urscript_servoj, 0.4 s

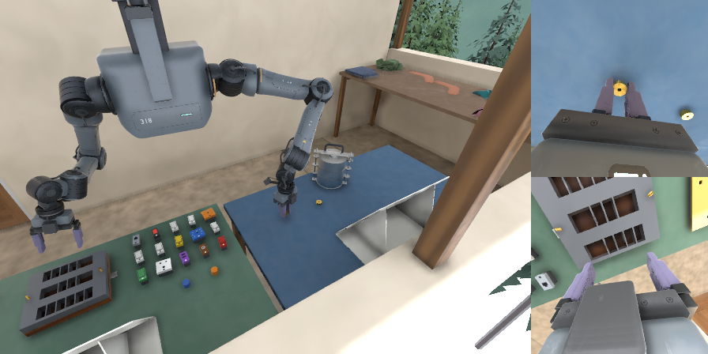R joints -33 16 13 139 51 -103 -51, 249 -427 150, 17 -18 -97, -1 -98 18, 94. L joints 46 76 -89 118 -55 -27 149, 273 371 38, 1 0 -100, -44 90 0, 23. Torso joints 508. Base. Camera 1008 37 835, -76 26 -60, 34 94 -3
servoj([-0.5716, 0.2723, 0.2199, 2.4252, 0.8964, -1.7899, -0.8847]) # right
rq_move(0) # right
servoj([0.8036, 1.3287, -1.5535, 2.0609, -0.9593, -0.4790, 2.6058]) # left
rq_move(192) # left
set_torso([0.508])
set_base([0.000, 0.000, 0.0000])

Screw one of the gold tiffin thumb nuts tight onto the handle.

servoj([-0.5730, 0.2718, 0.2197, 2.4259, 0.8965, -1.7892, -0.8843]) # right
servoj([0.8389, 1.5739, -1.4903, 2.2460, -1.0348, -0.3902, 2.6950]) # left
rq_move(254) # left
